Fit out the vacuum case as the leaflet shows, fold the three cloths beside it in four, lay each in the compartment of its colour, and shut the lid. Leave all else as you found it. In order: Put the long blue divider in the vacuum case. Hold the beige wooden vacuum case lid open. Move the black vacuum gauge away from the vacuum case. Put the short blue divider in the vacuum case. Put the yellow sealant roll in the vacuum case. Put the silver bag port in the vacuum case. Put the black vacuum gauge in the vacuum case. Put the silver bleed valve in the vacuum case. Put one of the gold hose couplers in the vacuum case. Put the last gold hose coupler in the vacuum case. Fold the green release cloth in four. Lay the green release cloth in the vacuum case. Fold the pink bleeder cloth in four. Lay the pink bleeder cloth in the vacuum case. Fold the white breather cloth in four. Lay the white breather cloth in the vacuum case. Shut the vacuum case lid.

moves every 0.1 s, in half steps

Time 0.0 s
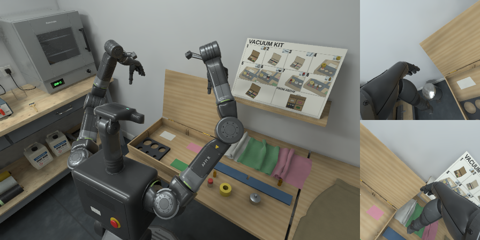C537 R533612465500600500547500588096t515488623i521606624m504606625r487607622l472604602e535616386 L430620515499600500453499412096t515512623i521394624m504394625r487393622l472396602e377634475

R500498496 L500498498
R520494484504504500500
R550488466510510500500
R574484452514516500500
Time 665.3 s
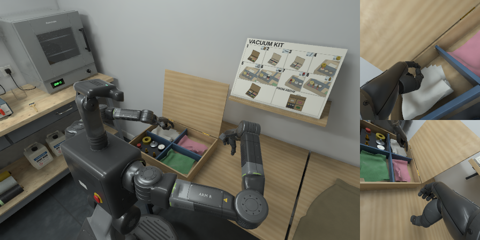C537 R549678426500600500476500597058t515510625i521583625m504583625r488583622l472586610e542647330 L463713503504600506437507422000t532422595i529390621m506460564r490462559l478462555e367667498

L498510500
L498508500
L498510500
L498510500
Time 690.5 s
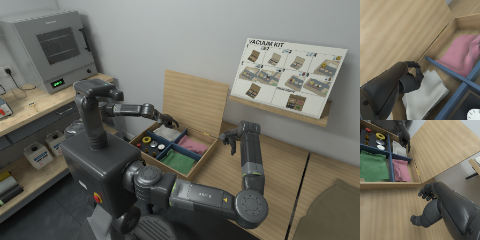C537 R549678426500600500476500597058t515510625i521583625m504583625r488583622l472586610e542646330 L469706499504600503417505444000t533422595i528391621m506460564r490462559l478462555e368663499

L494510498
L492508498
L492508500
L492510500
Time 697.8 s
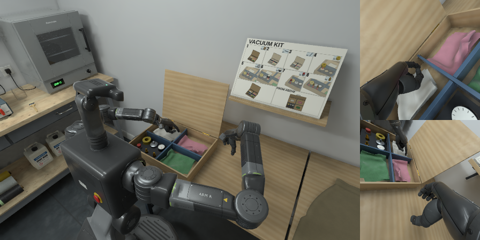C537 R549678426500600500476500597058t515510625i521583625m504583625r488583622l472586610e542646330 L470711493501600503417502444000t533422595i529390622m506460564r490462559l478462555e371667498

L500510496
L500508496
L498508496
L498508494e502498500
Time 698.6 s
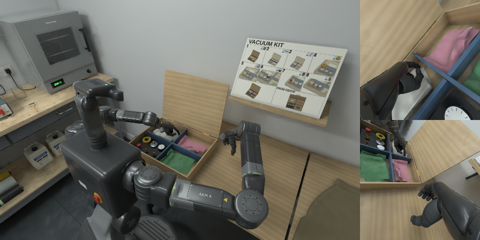C537 R550678426500600500476500597058t515510625i521583625m504583625r488583622l472586610e542646330 L470716491501600503417502444000t533422595i529390622m506460564r490462559l478462555e372669497

L498508496
hold
hold
L498498498
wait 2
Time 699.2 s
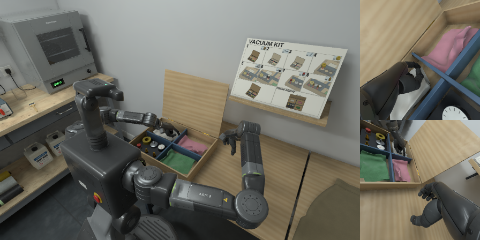C537 R550678426500600500476500597058t515510625i521583625m504583625r488583622l472586610e542646330 L470717491501600503417502444000t533422595i529390622m506460564r490462559l478462555e372670497

L498504500
L498514500
L496520500
L496520498
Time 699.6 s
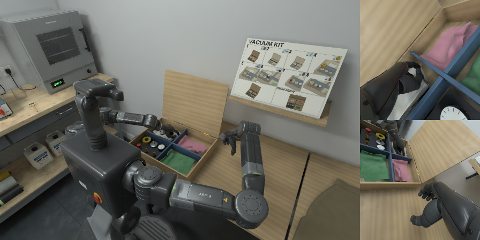C537 R550678426500600500476500597058t515510625i521583625m504583625r488583622l472586610e542646330 L470720491501600503417502444000t533422595i529390622m506460564r490462559l478462555e372671497

L496514498
hold
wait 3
L498500500i501500499
hold
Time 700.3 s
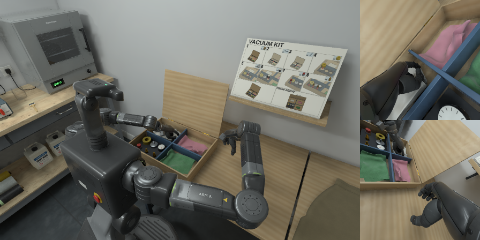C537 R549678426500600500476500597058t515510625i521583625m504583625r488583622l472586610e542646330 L470721491501600503417503444000t533422595i529390622m506460564r490462559l478462555e372672496

L498500500
L498500500
hold
L498500500
hold
Li500500501
hold
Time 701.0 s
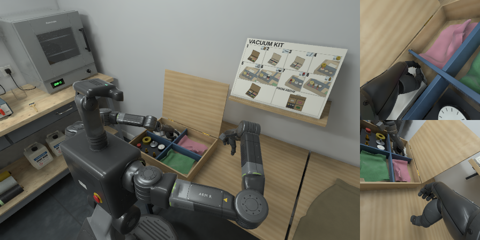C537 R549678426500600500476500597058t515510625i521583625m504583625r488583622l472586610e542646330 L470722491502600503417503444000t533422595i529390621m506460564r490462559l478462555e372672496

hold
hold
L500502504498502500500
L502502508
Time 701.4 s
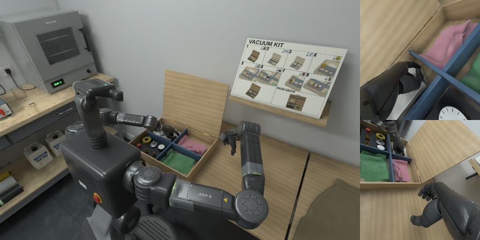C537 R549678426500600500476500597058t515510625i521583625m504583625r488583622l472586610e542646330 L471722491502600502417503444000t533422595i529391622m506460564r490462559l478462555e371672496

L502500512
L502500512
L502500514i499498499
L502500512
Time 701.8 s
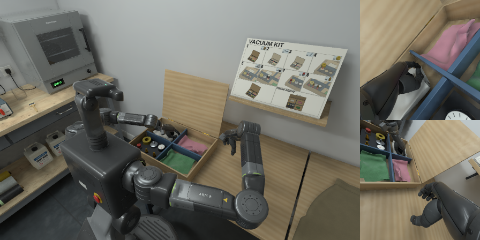C537 R549678426500600500476500597058t515510625i521583625m504583625r488583622l472586610e542646330 L471722493502600502417503445000t533422595i530390621m506460564r490462559l478462555e372672496

L502498512
L502498510
L502498510i499500499
L504500510
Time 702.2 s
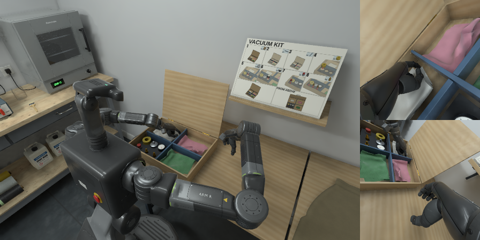C537 R549678426500600500476500597058t515510625i521583625m504583625r488583622l472586610e542646330 L472722496502600502417503444000t533422595i529390621m506460564r490462559l478462555e372672496

L504500512
L502498510
Li499501501
Li500500501
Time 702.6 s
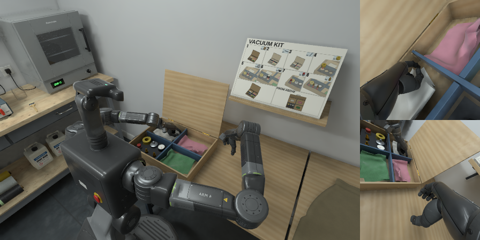C537 R549678426500600500476500597058t515510625i521583625m504583625r488583622l472586610e542646330 L473722497502600502417503445000t533422595i528390621m506460564r490462559l478462555e373672496

L498500500
L498500500
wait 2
L496488498i501500500
L496476498
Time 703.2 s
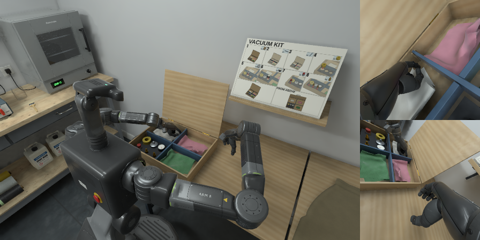C537 R550678426500600500476500597058t515510625i521583625m504583625r488583622l472586610e542646330 L473721497502600502417503444000t533422595i529390621m506460564r490462559l478462555e373671496

L498468500
L500468500500502500500
L504464496500510500500i499500500
L508460492500518498500
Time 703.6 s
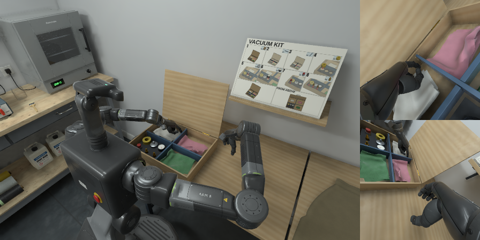C537 R549678426500600500476500597058t515510625i521583625m504583625r488583622l472586610e542646330 L474715497502600502415502447000t533422595i529390621m506460564r490462559l478462555e373669497

L510456490502522496500
L512456488502524496500
L512456488500524498500
L512456488500524498500
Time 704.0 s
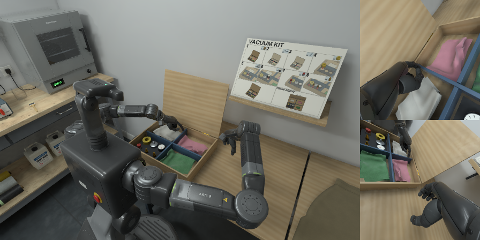C537 R549678426500600500476500597058t515510625i521583625m504583625r488583622l472586610e542646330 L476706495504600502408505462000t533422595i528391621m506460564r490462559l478462555e374664499

L510456488500524498500
L510458490500522498500
L506474494500514498500
L502490498500506498500
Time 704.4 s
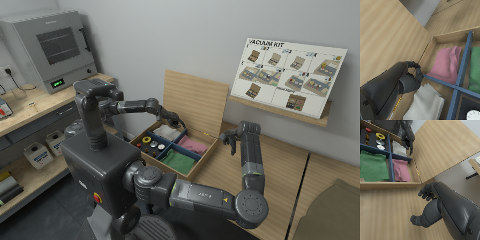C537 R549678426500600500476500597058t515510625i521583625m504583625r488583622l472586610e542646330 L479699493506600502403506476000t533422595i528390621m506460564r490462559l478462555e375661499

L498498500e498494502
hold
hold
hold
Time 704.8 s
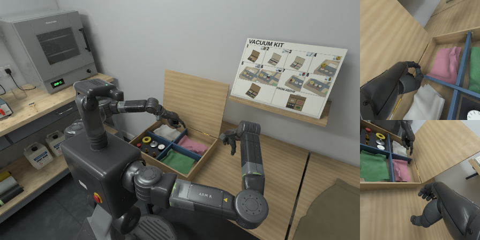C537 R549678426500600500476500597058t515510625i521583625m504583625r488583622l472586610e542646330 L479699493506600502403506476000t533422595i528390621m506460564r490462559l478462555e375660500

L478480508500502500500
L460460516500504500500
L450448520500506500500
L452450518500506500500
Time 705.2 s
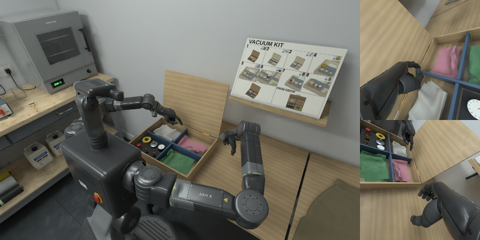C537 R549678426500600500476500597058t515510625i521583625m504583625r488583622l472586610e542646330 L473693495506600502403506479000t533422595i528390621m506460564r490462559l478462555e368657500

L454450520500506500500
L454452518500506500500
L454452518500506500500
L452450520500506500500
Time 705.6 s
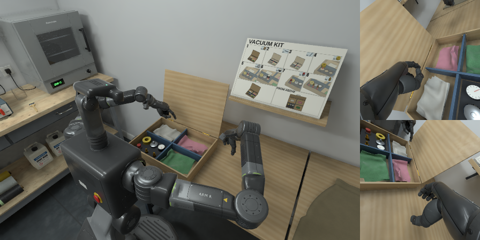C537 R549678426500600500476500597058t515510625i521583625m504583625r488583622l472586610e542646330 L464683499506600502402506483000t533422595i528390621m506460564r490462559l478462555e360653500

L454450522500508496500
L458452524500508494500
L462454526500508492500
L462456524500508490500
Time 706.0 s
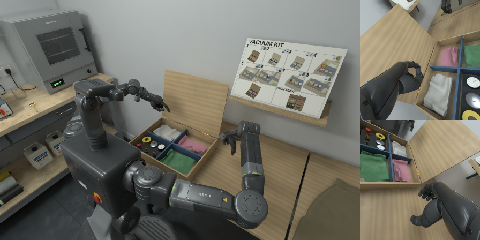C537 R549678427500600500476500597058t515510625i521583625m504583625r488583622l472586610e542646330 L455673504510599502401510488000t533422595i528390621m506460564r490462559l478462555e352650498

L462456524502508490500e460486488
L464458522502508492500
L476472514500504494500
L490490504
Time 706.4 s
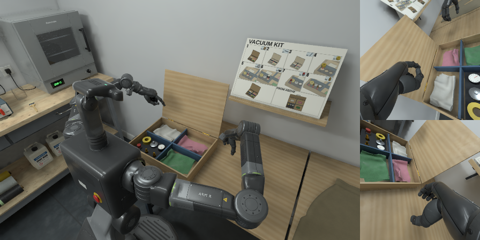C537 R549678427501600500476500597058t515510625i521583625m504583625r488583622l472586610e542646330 L449665509516599502402516493000t533422595i528390621m506460564r490462559l478462555e345648496

L498498500500500500500
hold
hold
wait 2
Lt499506507i499500500m500501504r500501501
